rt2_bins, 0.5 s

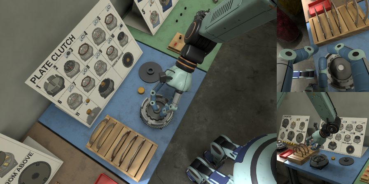R 344 176 161, -20 75 -63, 77 -27 -57, 21, tips 0 -18 147, 16 9 147, -16 9 146. Base. Camera 219 334 747, 34 -22 -91, -64 -77 -6

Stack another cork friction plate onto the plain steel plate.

0 117 170 138 85 100 179 218 128 128 128 128 128 128 128 128 128 128 128 128
